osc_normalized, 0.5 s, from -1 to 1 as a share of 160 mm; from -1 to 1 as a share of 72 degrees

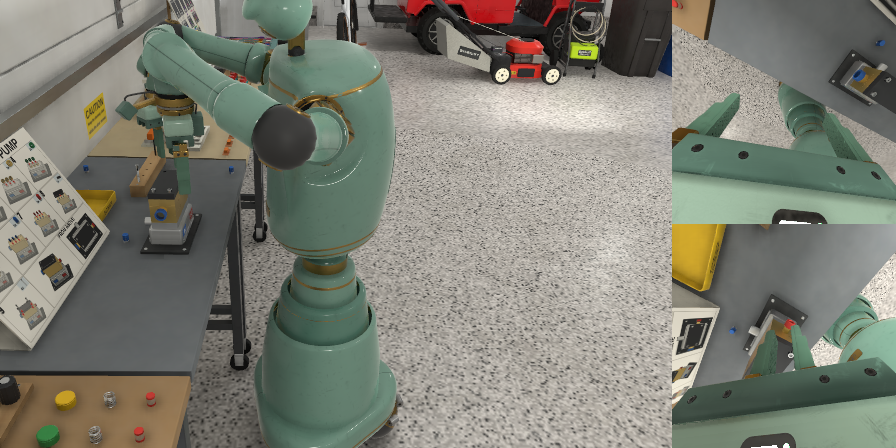R 387 -79 1030, 1 0 -100, -85 -52 0, 20. L 350 271 1122, 0 0 -100, 5 -100 0, 110. Base. Camera 331 1276 1567, -24 -84 -49, -97 25 4

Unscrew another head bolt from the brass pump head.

[-0.076, 0.139, -0.004, -0.001, -0.002, -0.264, 0.64, 0.000, 0.000, 0.000, 0.000, 0.000, 0.000, -1.00, 0.000, 0.000, 0.000]
